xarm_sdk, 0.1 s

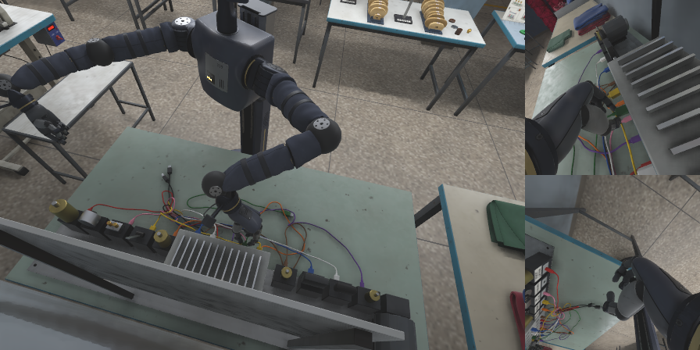R 656 -242 154, -24 91 -34, 9 -33 -94, 10, tips 18 29 107, 18 65 108, 6 43 74, -10 41 66, -22 40 59. L 488 493 113, 24 9 -97, 46 -89 3, 6, tips 15 -32 124, 15 -62 126, 6 -43 74, -9 -40 66, -21 -39 59. Base. Camera 684 677 862, -46 -34 -82, -65 76 5
right.set_servo_cartesian([656.2, -242.1, 153.8, -109.9, -0.2, 14.6])
right.set_gripper_position(93)
right.move_thumb(17.7, 28.6, 106.7)
right.move_index(17.9, 65.0, 107.9)
right.move_middle(6.0, 43.2, 74.2)
right.move_ring(-10.1, 40.5, 65.8)
right.move_little(-21.7, 39.6, 59.4)
left.set_servo_cartesian([488.3, 492.7, 113.5, 178.2, -14.9, 27.7])
left.set_gripper_position(50)
left.move_thumb(14.8, -31.8, 124.1)
left.move_index(15.3, -61.7, 125.8)
left.move_middle(6.4, -43.1, 73.8)
left.move_ring(-9.5, -40.0, 65.6)
left.move_little(-21.4, -39.0, 59.4)
base.move(0.0, 0.0, 0.0)

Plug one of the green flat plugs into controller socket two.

right.set_servo_cartesian([656.2, -242.0, 153.7, -109.9, -0.2, 14.6])
right.move_thumb(17.4, 28.3, 106.1)
right.move_index(17.9, 65.6, 107.9)
right.move_middle(5.9, 43.5, 73.9)
right.move_ring(-10.0, 40.5, 65.9)
right.move_little(-21.6, 39.6, 59.5)
left.set_servo_cartesian([488.4, 492.6, 113.4, 178.2, -14.9, 27.7])
left.set_gripper_position(9)
left.move_thumb(14.7, -34.8, 124.1)
left.move_index(15.3, -60.7, 124.8)
left.move_middle(6.4, -43.6, 73.5)
left.move_little(-21.2, -39.0, 59.5)
